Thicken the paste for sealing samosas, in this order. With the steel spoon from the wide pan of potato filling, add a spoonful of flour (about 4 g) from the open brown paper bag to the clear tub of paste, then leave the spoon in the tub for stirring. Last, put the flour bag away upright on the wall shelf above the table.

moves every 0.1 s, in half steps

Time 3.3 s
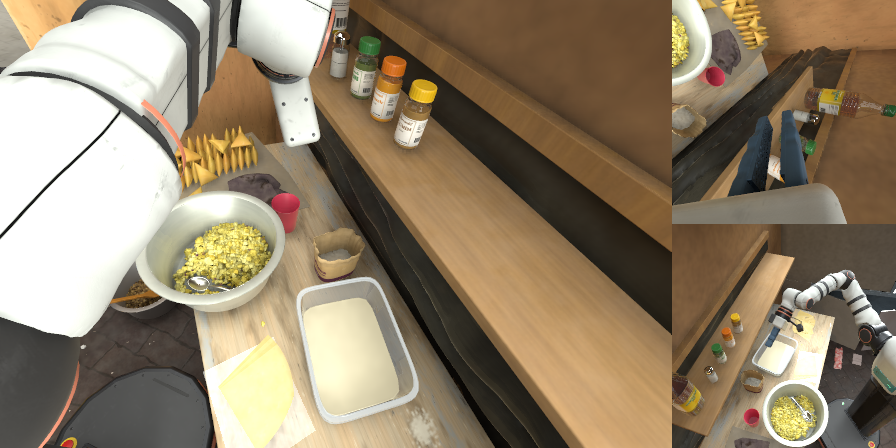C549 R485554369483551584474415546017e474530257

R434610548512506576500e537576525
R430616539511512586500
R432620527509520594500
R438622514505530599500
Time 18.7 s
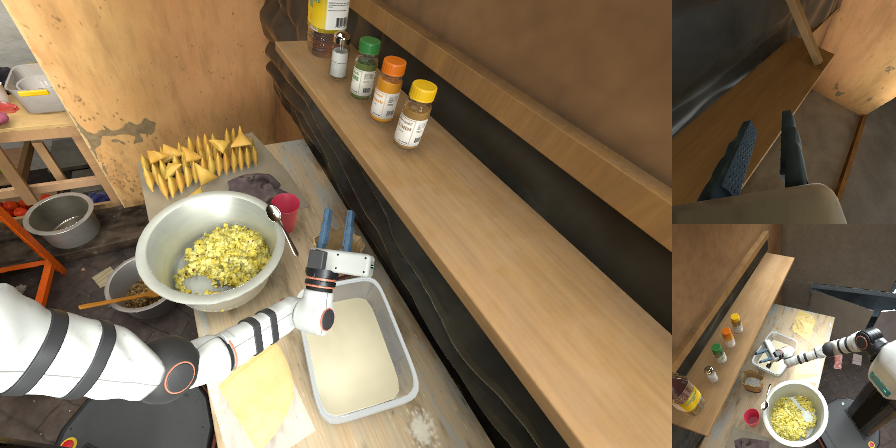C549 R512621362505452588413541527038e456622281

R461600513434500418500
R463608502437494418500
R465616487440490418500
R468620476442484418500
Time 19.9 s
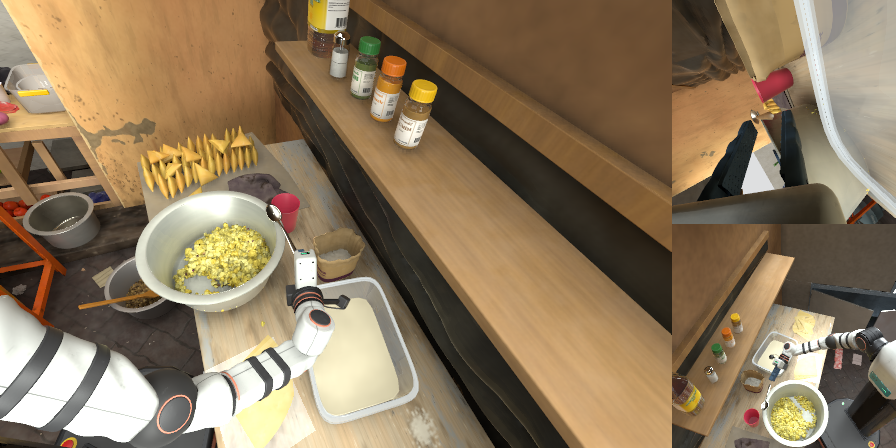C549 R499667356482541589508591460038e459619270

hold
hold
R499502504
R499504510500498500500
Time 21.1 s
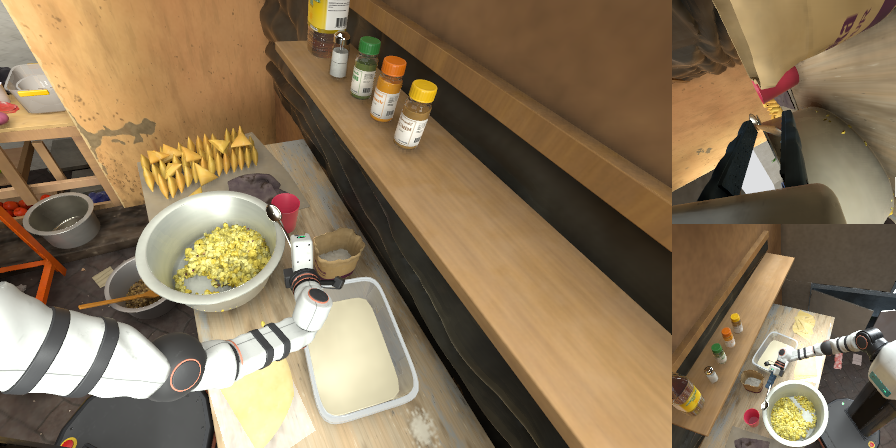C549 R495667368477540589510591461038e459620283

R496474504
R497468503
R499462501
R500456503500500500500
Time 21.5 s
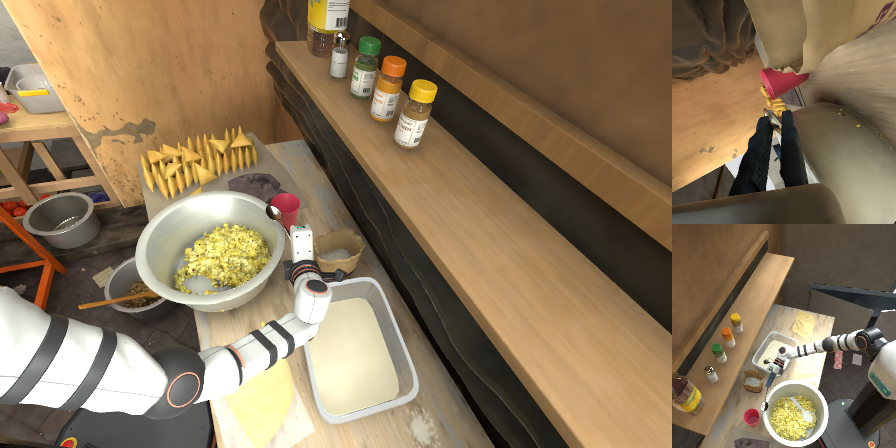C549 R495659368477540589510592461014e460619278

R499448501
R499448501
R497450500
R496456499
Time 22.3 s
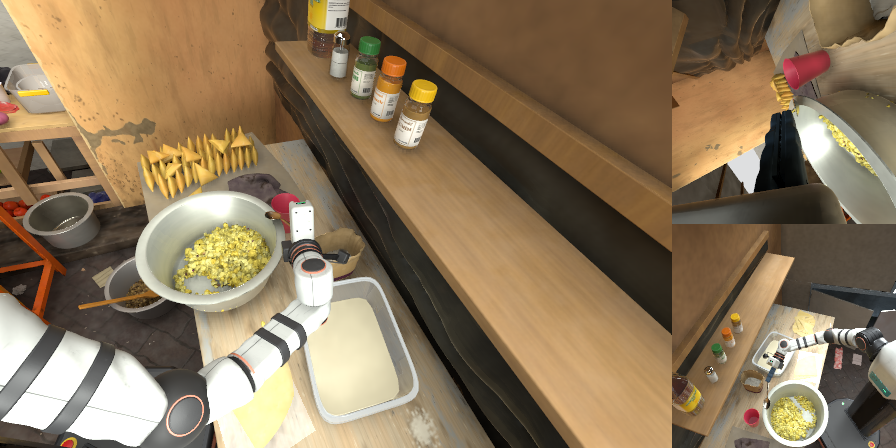C549 R494643369477541588510591460000e465613269

hold
hold
R499502501
hold
R500498500504504504500
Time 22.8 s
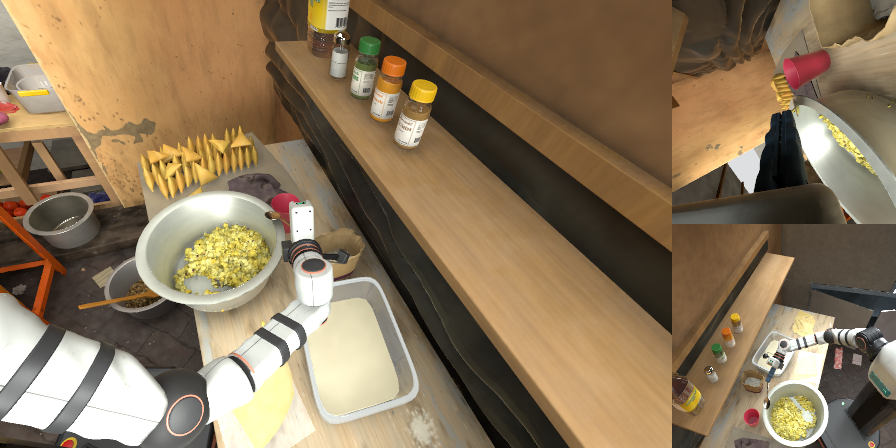C549 R494643369478540589509592461000e465613269

R503492500510508507500
R509484502518516513500
R514476502525524520500
R524474497528532526500
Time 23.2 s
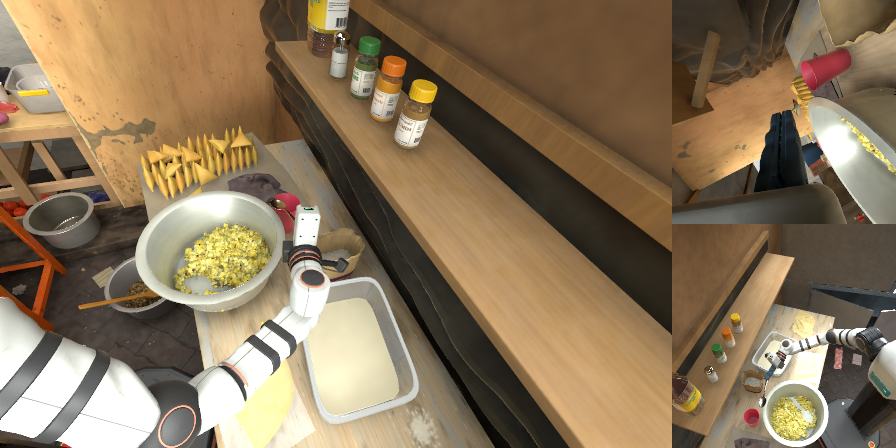C549 R496639369484527595496596472000e463615266

R532474494528538528500
R538482494522542526500
R541490494514544521500
R538500494501542511500
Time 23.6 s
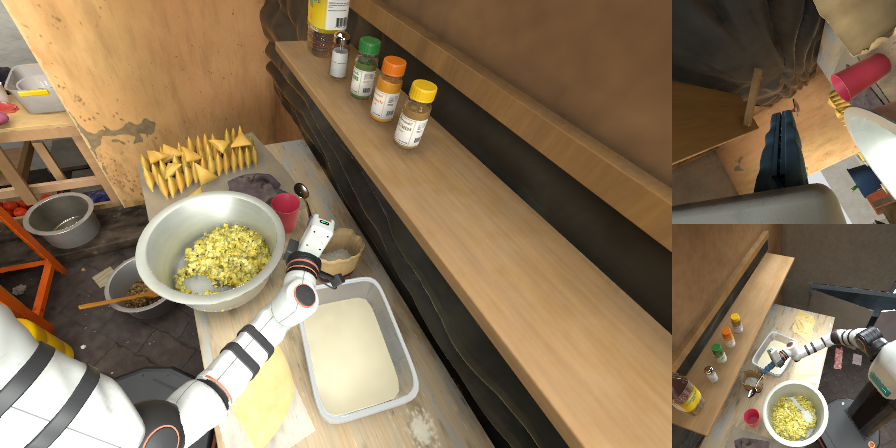C549 R506635367514511598470595494000e459617261

R532506494487538502500
R527508492477534495500
R522506490473530491500
R519504488470528489500
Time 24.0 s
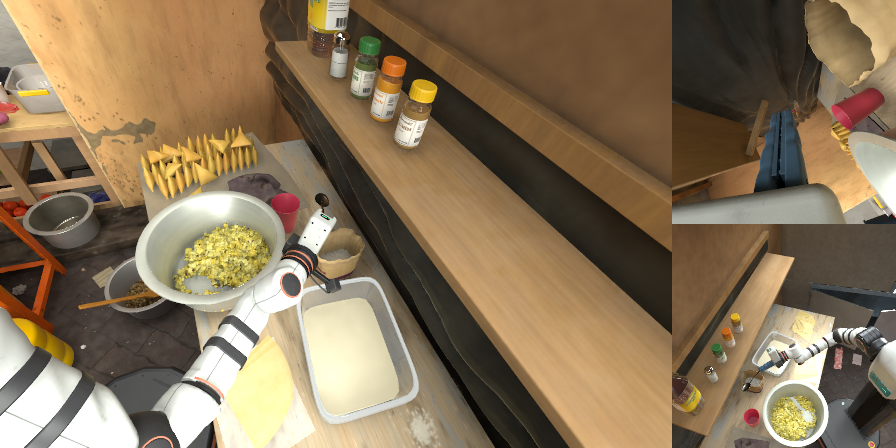C549 R511636365536524590471595486000e458617258

R515504484467526489500
R510502477466524490500
R509500470463520493500
R505498464460518493500
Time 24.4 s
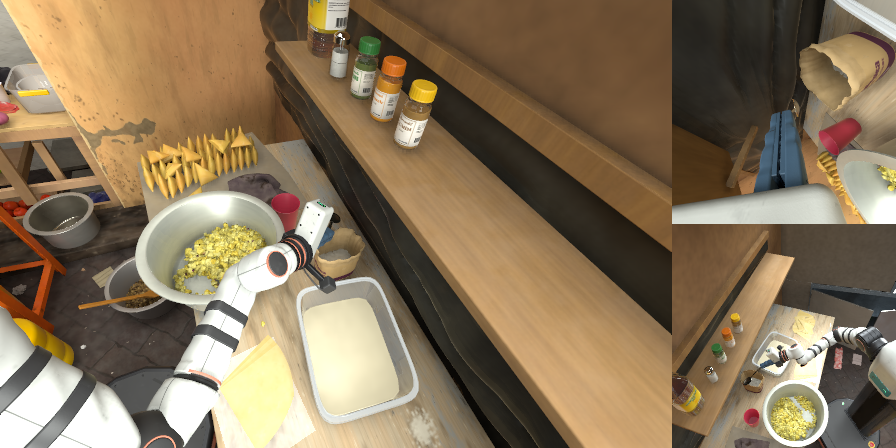C549 R515636359554545571473589463000e460615257

R501498463460518493500
R498496463463514496500
R496496466466510499500
R496496475476506500500
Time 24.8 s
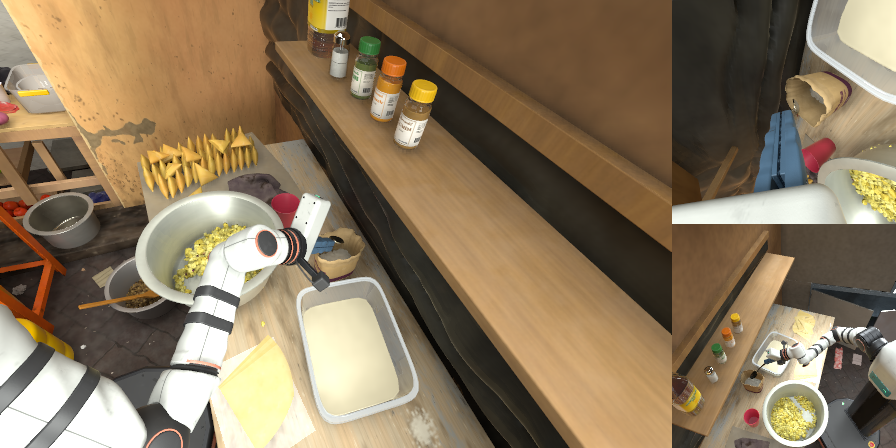C549 R514636351561560551471577443000e461614259

R495498485486504501500
R497498492
hold
hold
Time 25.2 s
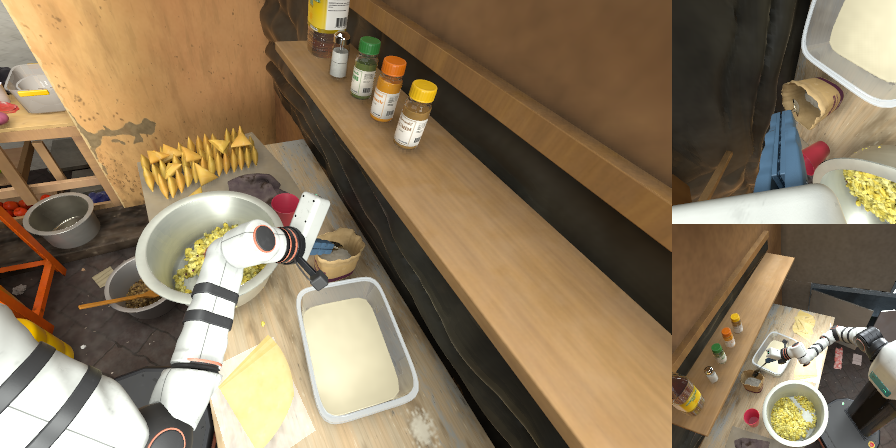C549 R514635349562563548470575440000e462613259

hold
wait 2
R497500503
hold
hold
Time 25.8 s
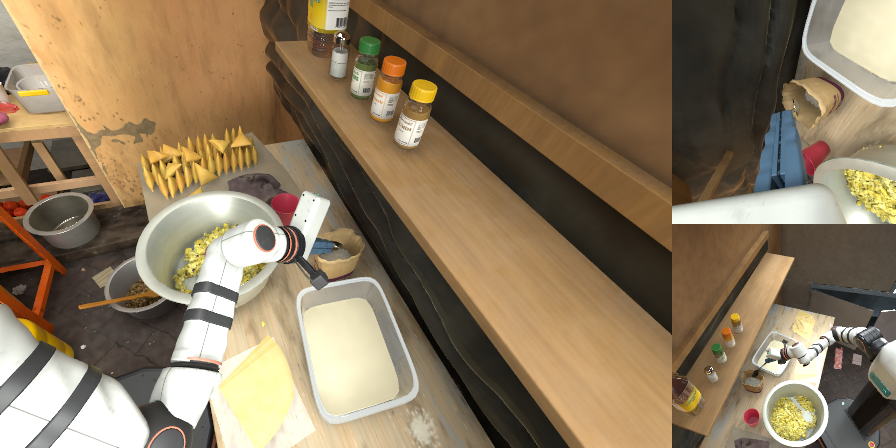C549 R514635350562562548470575441000e462614260

hold
R499504501497502500500
R500510506494504500500
R502524510489504503500
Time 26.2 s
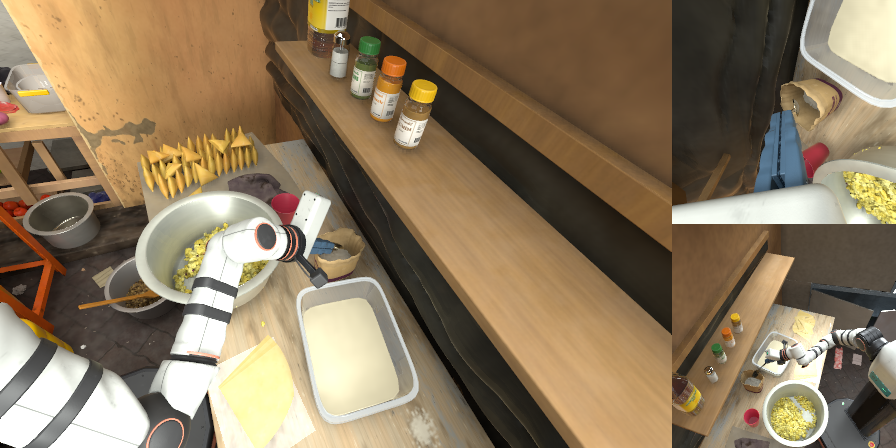C549 R514636350562564546469573439000e460617263

R505538513483502506500
R504546517481502509500
R502550518482500511500
R502548518488500508500
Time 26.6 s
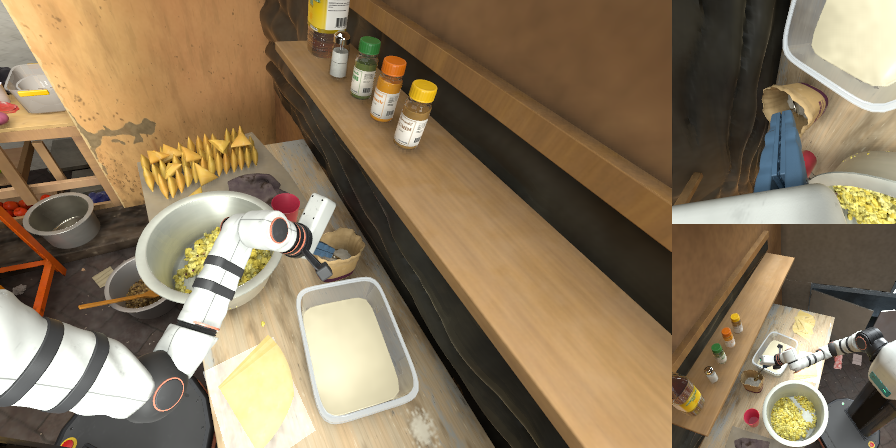C549 R516647354557574534464561429000e453624277

R505542515492500503500
R503534514496500502500
R503530514
R506528514
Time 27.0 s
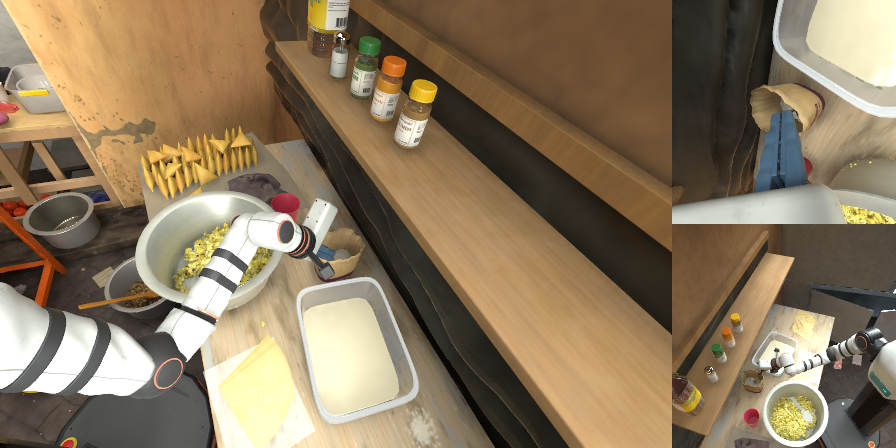C549 R517654357556576532462558428000e450626284

R506526514
R505526515
R505524515
R506522517504500498500
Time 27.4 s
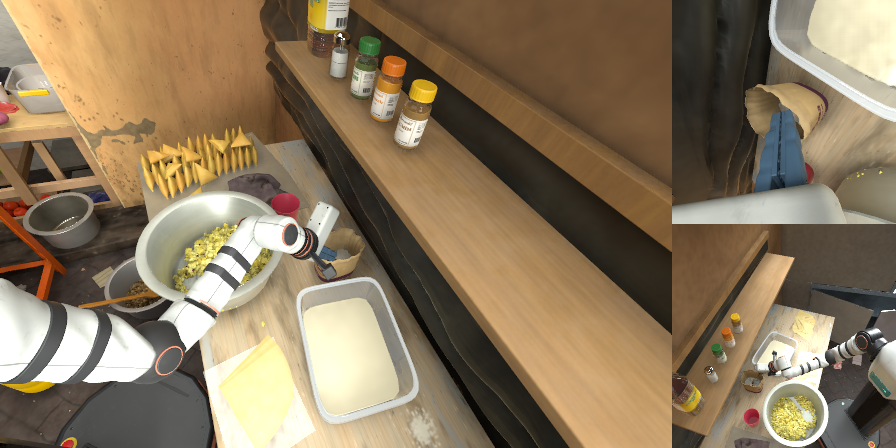C549 R519659360556576532463558428000e448626289

R506518517510498495500
R505514515514500491500
R505510510517500491500
R500504500518500489500
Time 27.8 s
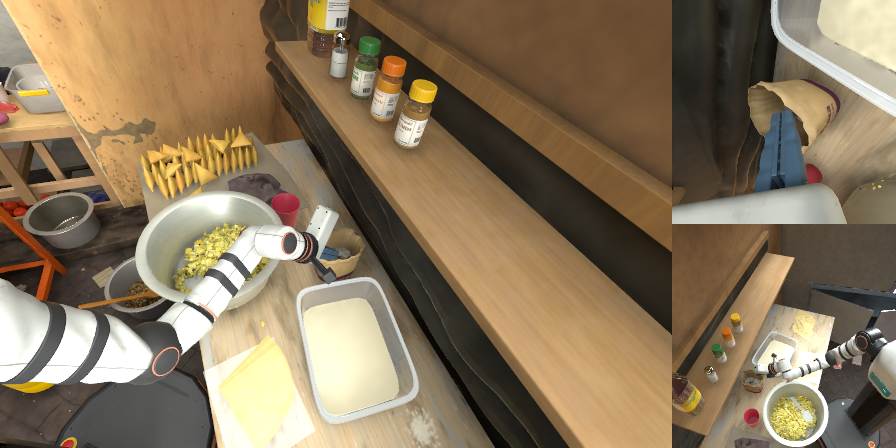C549 R520662364560569540466568435000e447627289

R497498492519502488500
R494494486521502489500
R492494482521500489500
R492496482519500488500
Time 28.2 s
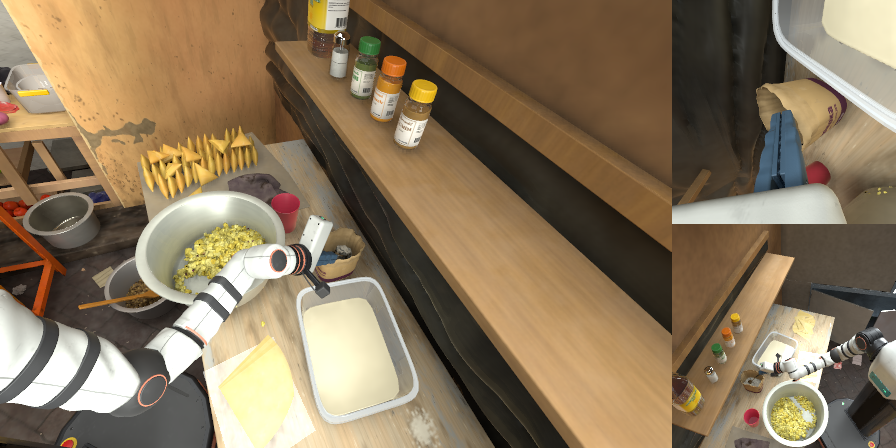C549 R519661360566557550472580446000e445629279

R492494485518500489500
R492494485519500491500
R492496485521500489500
R492498488519500488500
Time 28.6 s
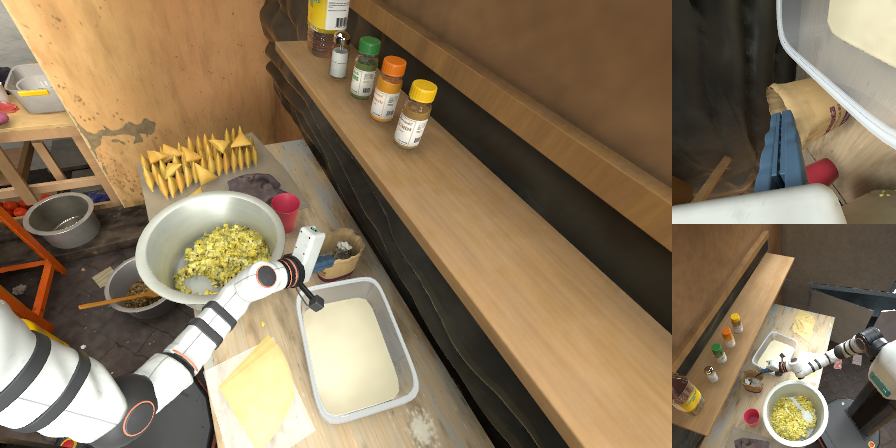C549 R518660357570543557479589459000e444629270

R494498492518500489500
R495498493517502491500
R495498493515500492500
R494500495514498494500
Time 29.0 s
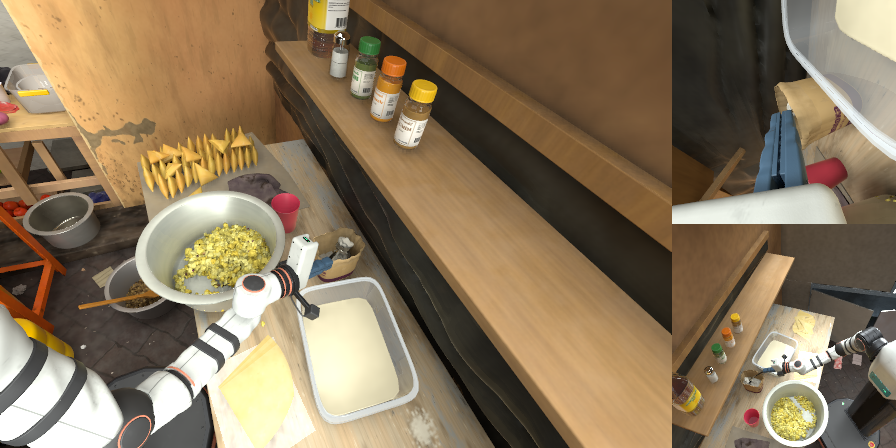C549 R517659355573531562485594471000e445628266

R494502497514498494500
R494500500514498494500
R496494502517498494500
R500484503514498494500
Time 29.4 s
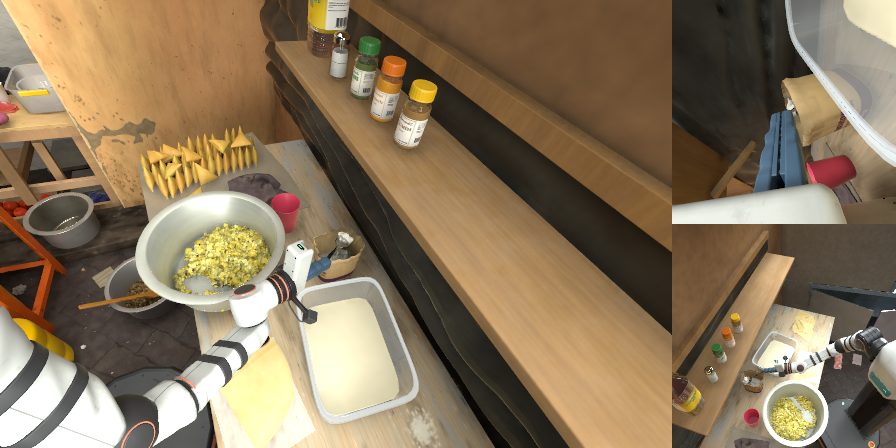C549 R516658355573520565490598481000e448626264

R500474503511498494500
R497468503
R499466501503500500500
R497472500
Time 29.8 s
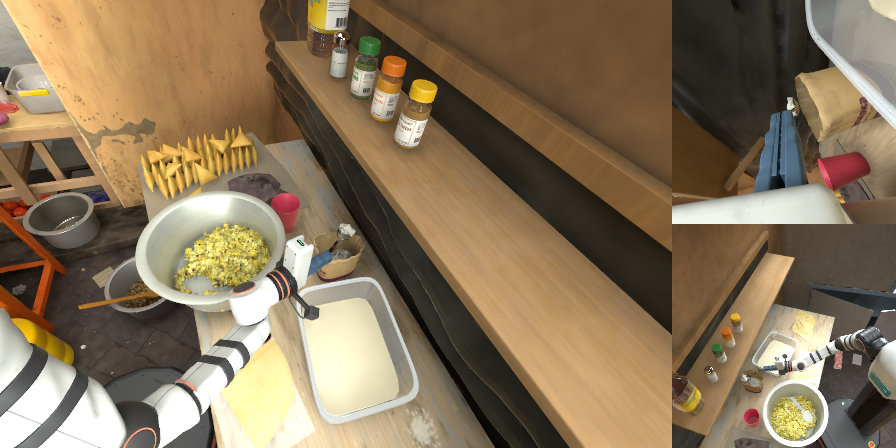C549 R516652355573517567491598485000e449624261

R497482500
R499490501
hold
R499500501501500499500
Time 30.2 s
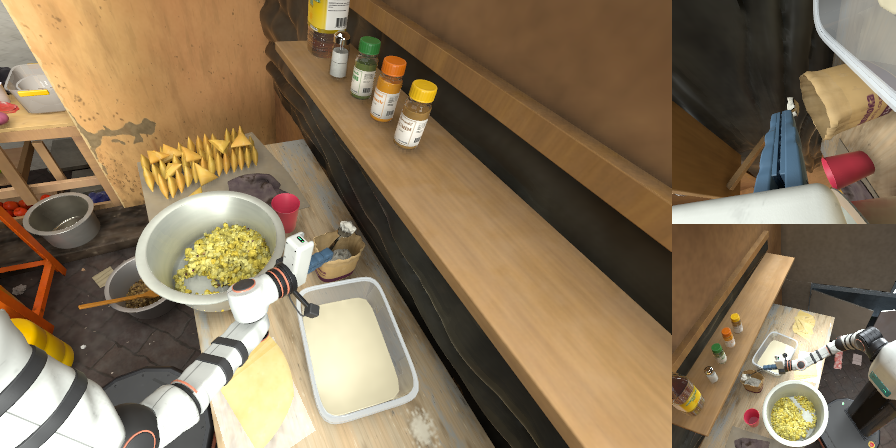C549 R516649355573517566491598485000e449624261

hold
hold
hold
hold
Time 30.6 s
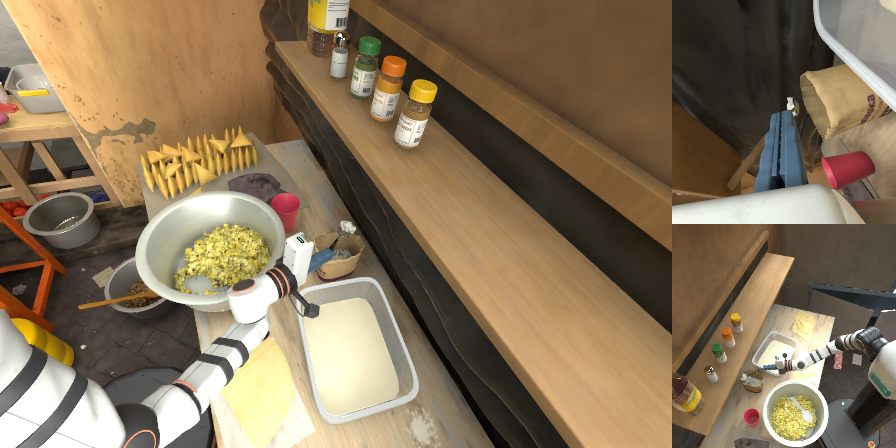C549 R516649355573516567492599485000e449624261

R497498497501502499500
R495496490503506497500
R494492483506512497500
R492488476507516495500
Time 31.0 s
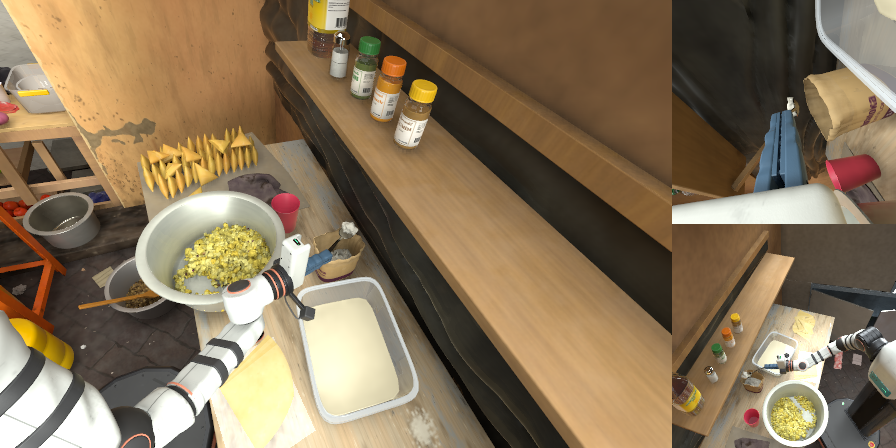C549 R515648352577513562492599489000e448624260

R490486464510520492500
R489484452508526491500
R489482444507530493500
R489484438505532494500
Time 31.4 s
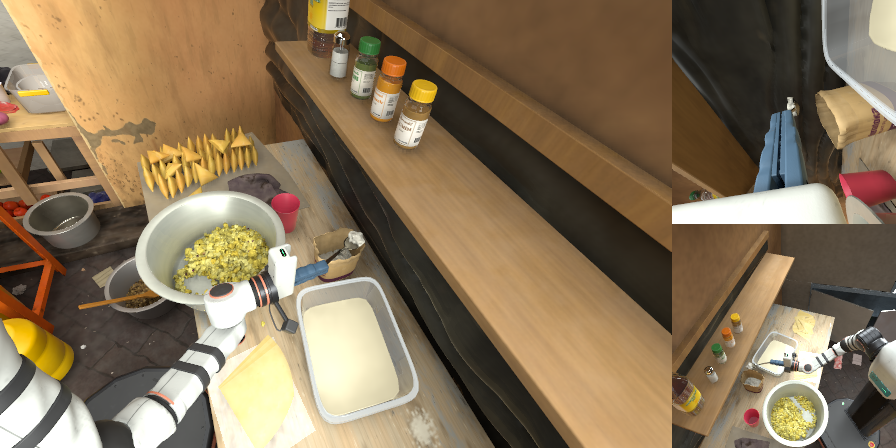C549 R513644341588506547496600495000e443626256

R489490435504534496500
R490494434501536499500
R491498438499534504500
R492502444496532507500
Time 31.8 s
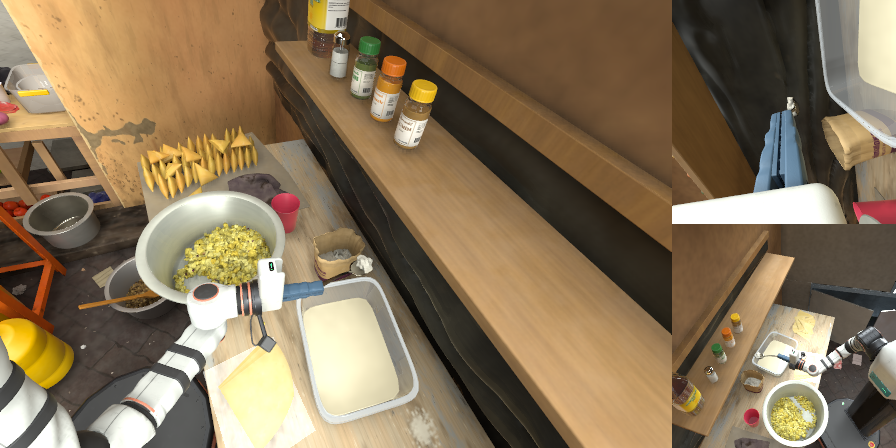C549 R512642327597507523493600497000e437627253

R492506455495526509500
R493508466495522509500
R496508478495516506500
R497506489496508504500
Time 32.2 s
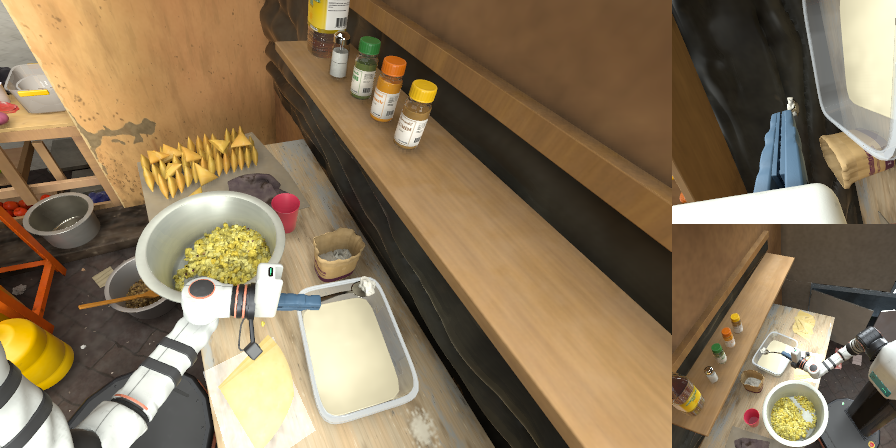C549 R511644320599514509487599494000e434628254

R497504494497504503500
hold
R499502501
hold
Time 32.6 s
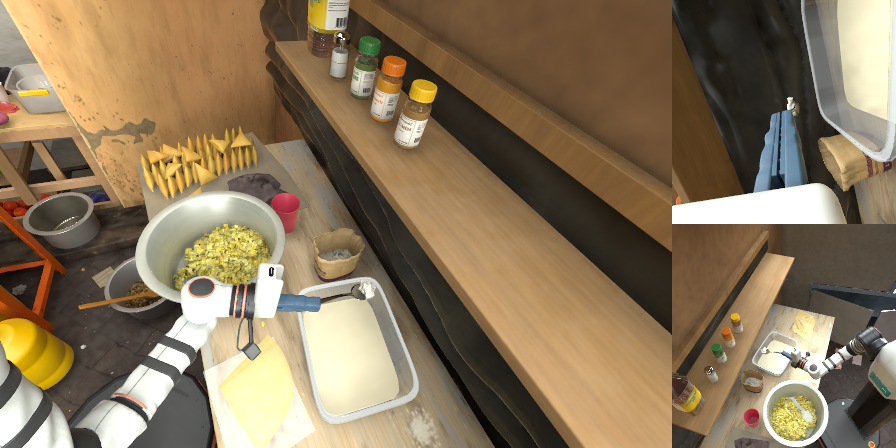C549 R511644320599515508486599494000e434628254

hold
hold
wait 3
R500504497494502500500
R501504496485504502500
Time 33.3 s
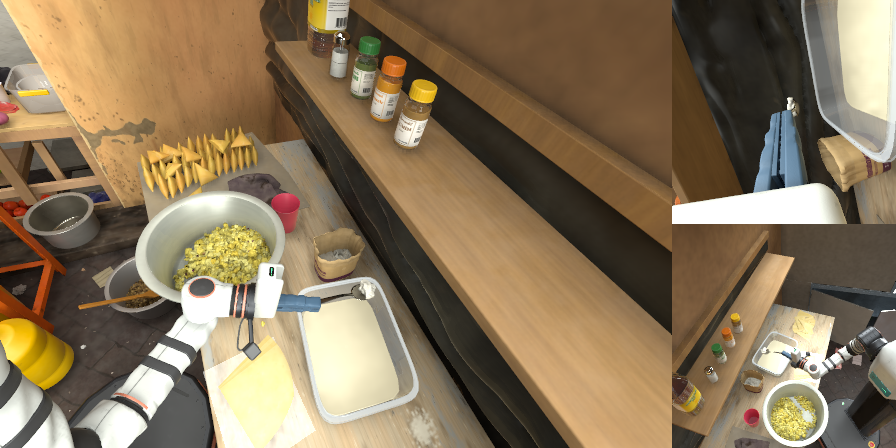C549 R511644320599515507485599492000e434628254

R505502494471506506500
R508502494459508509500
R511502497447508511500
R511502499435506511500
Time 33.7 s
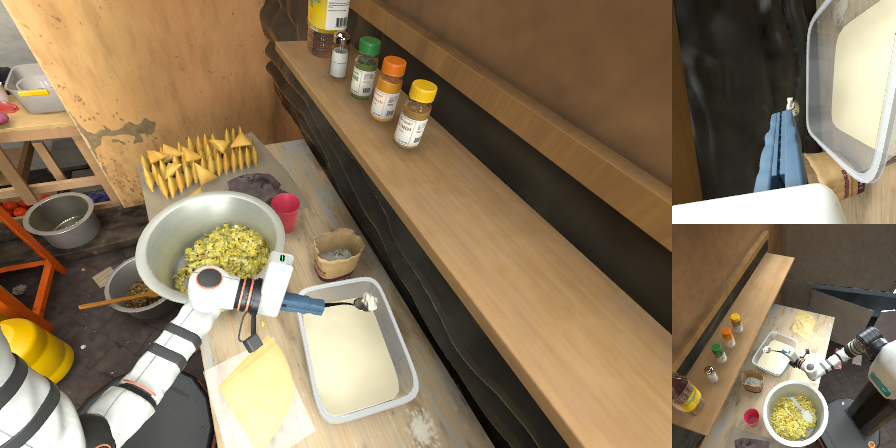C549 R513644318597522496478590463000e435630259

R513504504428502513500
R513506506427498515500
R515508508426494519500
R516512509426492522500
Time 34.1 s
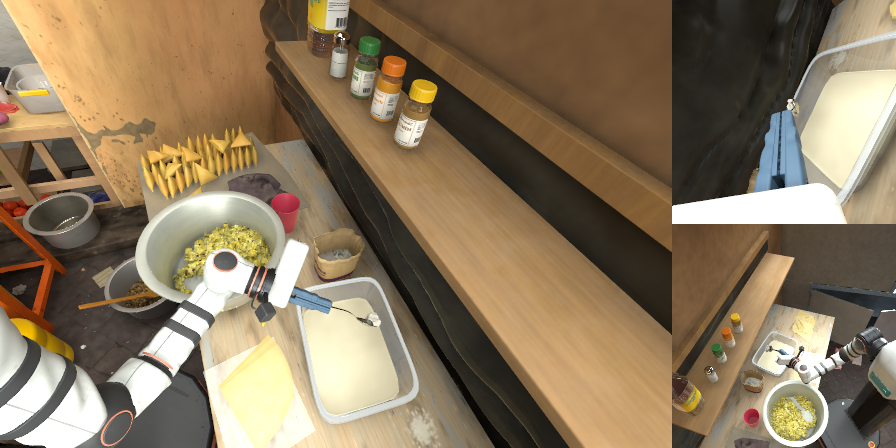C549 R517645319595527482470554421000e437631269

R519516512423490525500
R519518512423490528500
R519520509432490530500
R516518506442492528500
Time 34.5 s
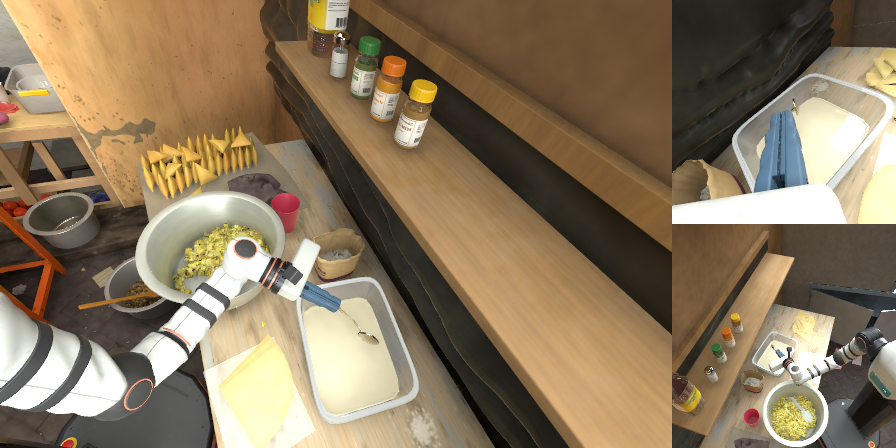C549 R521649321590532471471496404000e440631279

R511514502459494522500
R508510500475498515500
R507506495493506507500
R510504492507516498500
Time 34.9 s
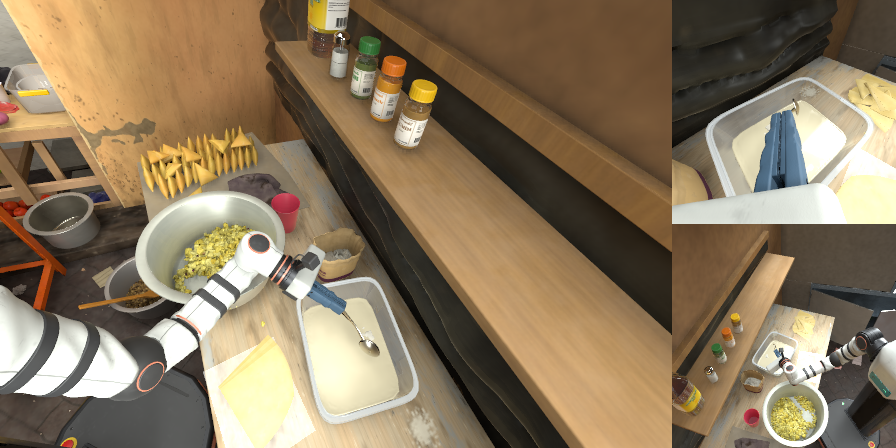C549 R524651321587535465474472408000e442630285

R513502485524528489500
R516502479536536481500
R516502477546542474500
R510504474552548466500
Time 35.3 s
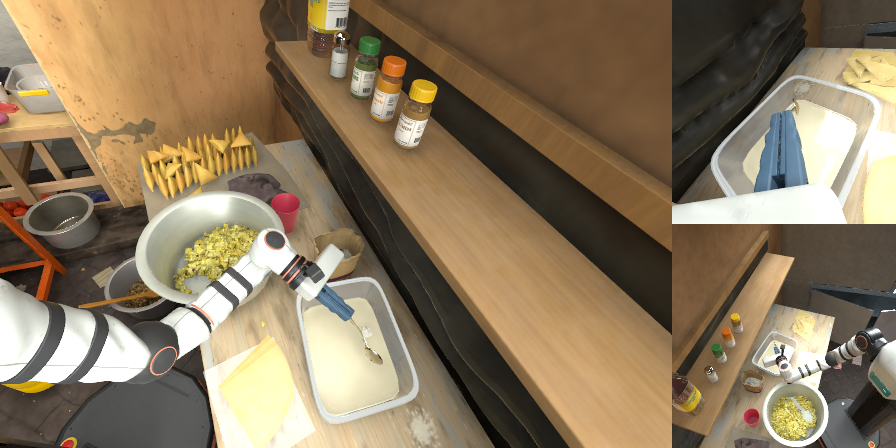C549 R528651317579536451448501415000e446627290

R507506474556548462500
R506510476556548462500
R506516476556550462500
R506522476555550463500
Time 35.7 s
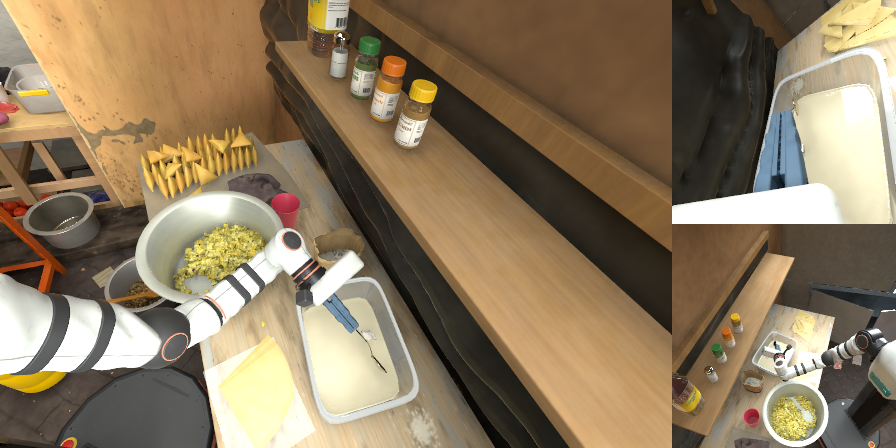C549 R530654311569540440428549451000e450624294

R507528477556550465500
R512534478555552466500
R512534481551550471500
R509532484546544474500
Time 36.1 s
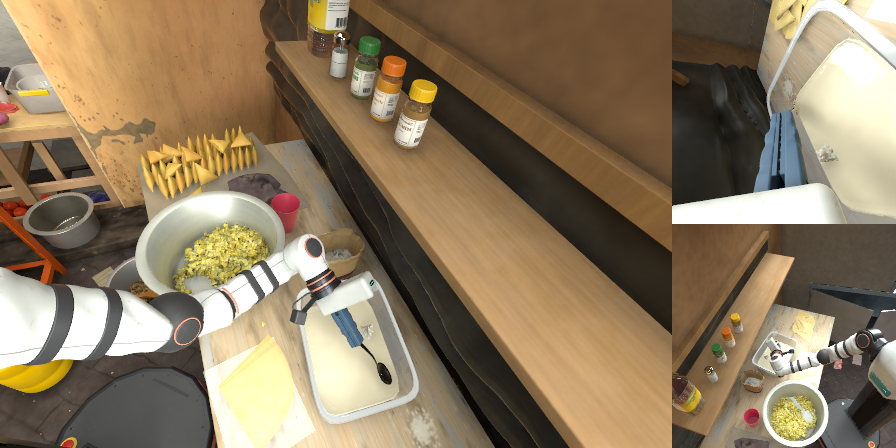C549 R533660306555551434436576505000e454619299

R505522488532532480500
R503514494518518489500
R499506499510508495500
hold
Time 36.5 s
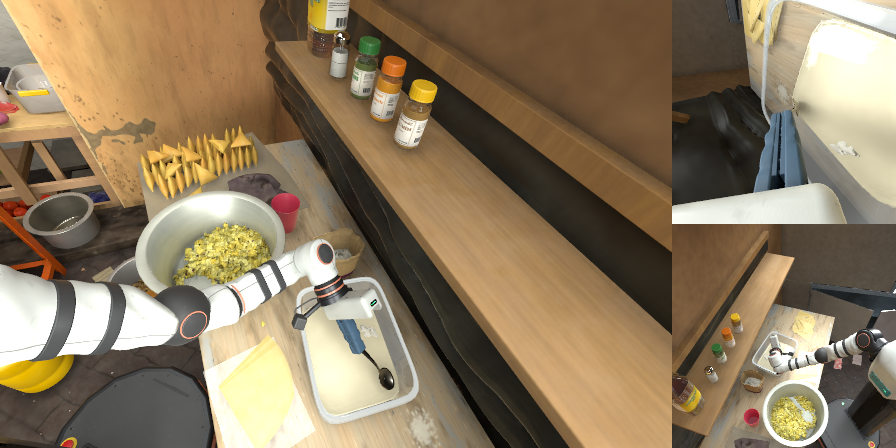C549 R534664305549558435446579529000e456617300

hold
hold
hold
hold
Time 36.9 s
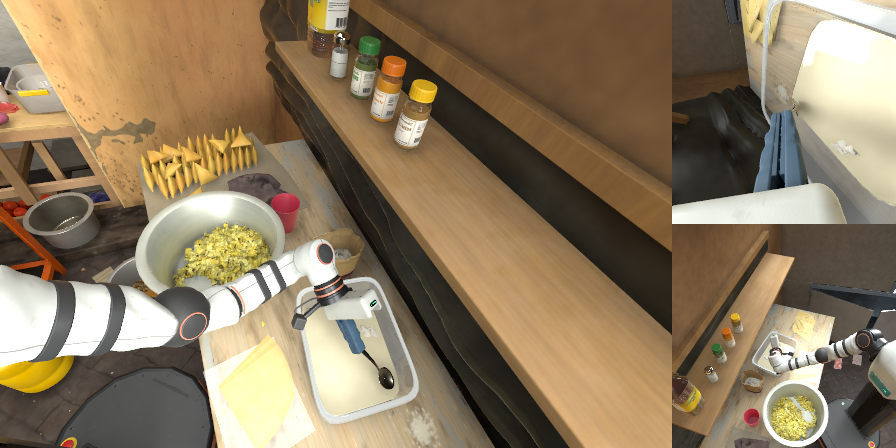C549 R534664304549558435446579529000e456618299

hold
hold
R500504500
R500508500
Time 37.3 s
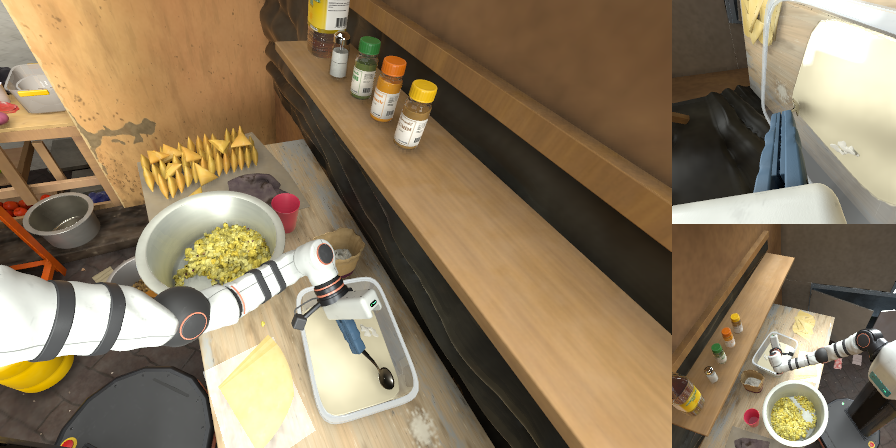C549 R534664304550558435446579529000e456617300

R500514500
R499520499
R497522500
R499520501500500500516
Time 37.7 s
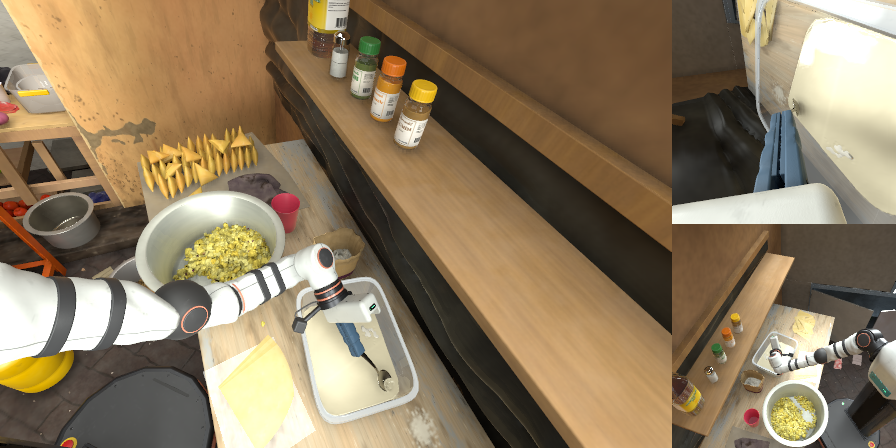C549 R534668304549557435446579529000e456616302

R499514501
R499508501
R497506500
R497504500
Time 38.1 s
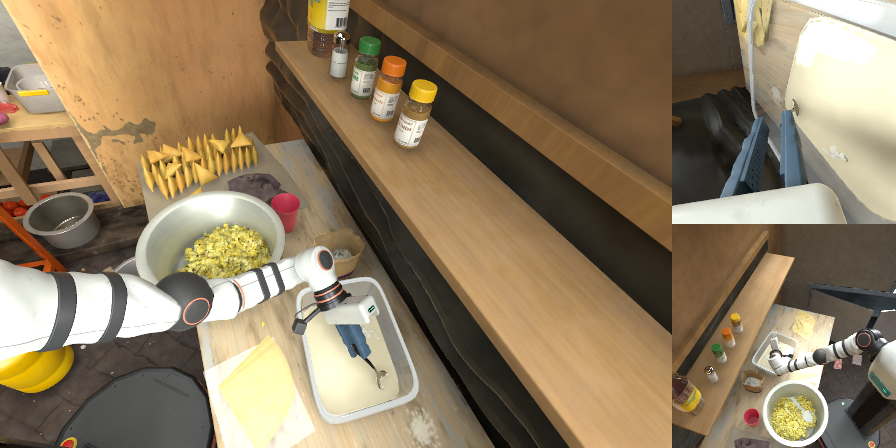C549 R534670304549557435446579529022e456615304

R493506502502500504500
R489510506503500508500
R485516508506500511500
R479522511508500515500
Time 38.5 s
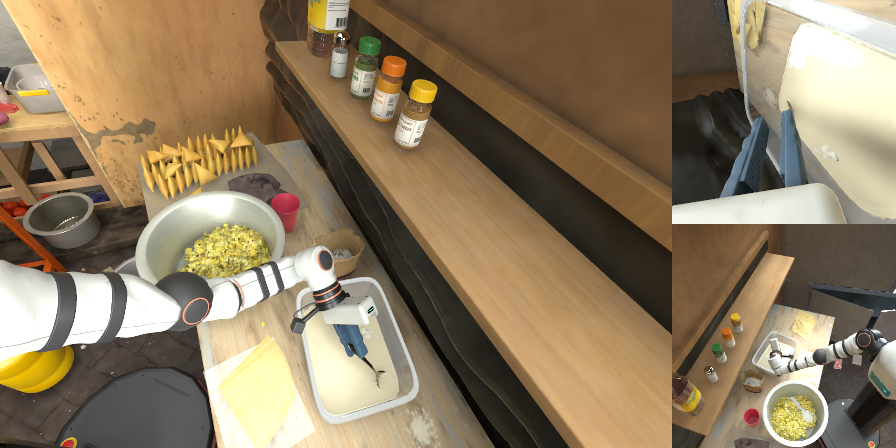C549 R532672305546562436442575531022e456615304

R476524511509500517500
R475524512511500518500
R475526512509500519500
R475524512509500519500
